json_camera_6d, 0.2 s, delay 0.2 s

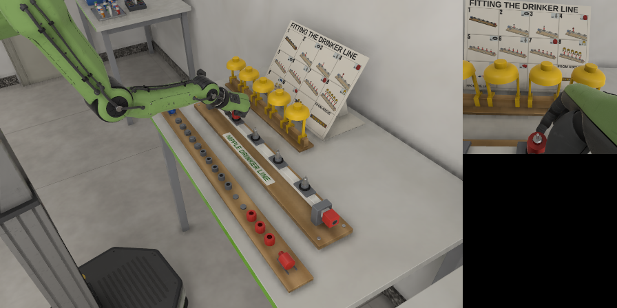R 16 -140 1249, -3 38 92, 98 -16 10, 17, tips 15 25 124, 15 68 125, 6 45 63, -10 43 55. Base. Camera 786, -7 -77 -63
{"arm": {"position": [0.016, -0.140, 1.249], "rotation": [-0.181, -0.911, 0.370, 0.983, -0.156, 0.097], "gripper": 0.017, "thumb": [0.015, 0.025, 0.124], "index": [0.015, 0.068, 0.125], "middle": [0.006, 0.045, 0.063], "ring": [-0.010, 0.043, 0.055]}, "base": [0.000, 0.000, 0.000]}

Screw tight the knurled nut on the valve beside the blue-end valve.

{"arm": {"position": [0.017, -0.141, 1.250], "rotation": [-0.250, -0.869, 0.427, 0.967, -0.203, 0.153], "gripper": 0.018, "thumb": [0.015, 0.024, 0.124], "index": [0.015, 0.068, 0.125], "middle": [0.006, 0.044, 0.063], "ring": [-0.010, 0.042, 0.056]}, "base": [0.000, 0.000, 0.000]}
